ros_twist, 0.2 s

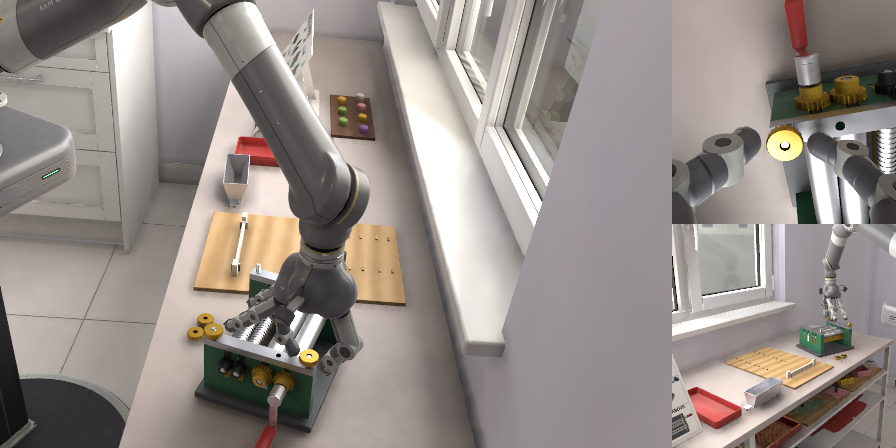R 663 83 149, 0 0 -100, -100 7 0, 36, tips 0 -30 175, 30 122 159, 0 29 178, -30 124 157. Base. Camera 961 -597 858, -32 78 -54, 89 44 10

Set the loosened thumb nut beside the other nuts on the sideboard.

twist: {linear: {x: 0.000, y: 0.000, z: 0.000}, angular: {x: 0.00, y: 0.00, z: -1.62}}
gripper: {position: 0.036}
thumb: {thumb_x: 0.000, thumb_y: 0.000, thumb_z: 0.000}
index: {index_x: 0.000, index_y: 0.000, index_z: 0.000}
middle: {middle_x: 0.000, middle_y: 0.000, middle_z: 0.000}
ring: {ring_x: 0.000, ring_y: 0.000, ring_z: 0.000}
cmd_vel: {linear: {x: 0.000, y: 0.000}, angular: {z: 0.00}}
